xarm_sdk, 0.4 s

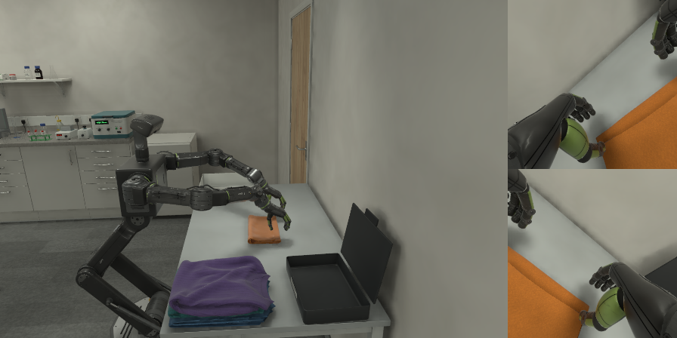R 680 -107 73, 5 0 -100, 100 7 5, 52, tips 15 13 124, 21 81 126, 4 81 125, -12 81 122, -28 83 109. L 681 107 72, 5 -1 -100, -100 7 -5, 53, tips 15 -13 124, 21 -81 125, 4 -81 125, -12 -82 122, -27 -81 109. Base. Camera 547 -1640 852, 1 95 -30, 100 -2 -2
right.set_servo_cartesian([680.0, -107.1, 73.1, 176.9, 0.1, 94.2])
right.set_gripper_position(465)
right.move_thumb(15.2, 13.2, 124.4)
right.move_index(20.9, 80.6, 125.5)
right.move_middle(4.0, 80.9, 125.3)
right.move_ring(-12.3, 81.1, 121.6)
right.move_little(-27.8, 83.0, 109.0)
left.set_servo_cartesian([680.8, 106.5, 72.1, -177.2, -0.2, -94.1])
left.set_gripper_position(469)
left.move_thumb(14.7, -13.0, 124.2)
left.move_index(21.3, -80.9, 125.3)
left.move_middle(3.9, -80.9, 125.2)
left.move_ring(-12.4, -81.5, 121.7)
left.move_little(-27.4, -81.3, 109.4)
base.move(0.0, 0.0, 0.0)

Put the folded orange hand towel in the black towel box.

right.set_servo_cartesian([627.9, -101.5, 102.3, 176.8, 0.2, 95.4])
right.set_gripper_position(496)
right.move_thumb(15.3, 11.1, 124.3)
right.move_index(20.9, 82.1, 125.4)
right.move_middle(4.0, 82.3, 125.2)
right.move_ring(-12.3, 82.6, 121.6)
right.move_little(-27.7, 84.0, 108.9)
left.set_servo_cartesian([629.8, 99.0, 99.8, -176.9, 0.2, -95.9])
left.set_gripper_position(499)
left.move_thumb(14.8, -10.9, 124.1)
left.move_index(21.3, -82.5, 125.2)
left.move_middle(3.9, -82.4, 125.1)
left.move_ring(-12.3, -83.0, 121.6)
left.move_little(-27.4, -85.0, 109.4)
